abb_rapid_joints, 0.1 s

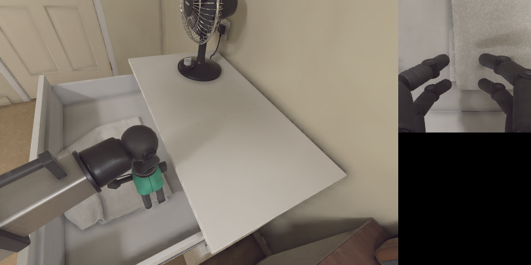R joints 72 88 89 0 -90 -74, 247 -627 58, 0 0 -100, 100 3 0, 35, tips 19 -26 146, 18 25 147, -18 26 147, -18 -26 147. Torso joints 665. Camera 13 -608 602, 55 -37 -75, -43 -89 12
MoveAbsJ [72.5,88.3,88.9,-0.2,-90.0,-74.2], vmax, fine, tool0;
g_MoveTo 35.1;
Set_thumb [18.8,-25.6,146.3];
Set_index [18.4,25.5,146.5];
Set_middle [-18.4,25.7,146.7];
Set_ring [-18.4,-26.0,146.6];
Set_torso [665.5];

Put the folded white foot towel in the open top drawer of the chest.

MoveAbsJ [72.9,88.2,88.7,-0.2,-90.0,-73.2], vmax, fine, tool0;
g_MoveTo 35.4;
Set_thumb [18.8,-25.9,146.4];
Set_index [18.4,25.8,146.6];
Set_middle [-18.4,26.0,146.8];
Set_ring [-18.4,-25.7,146.7];
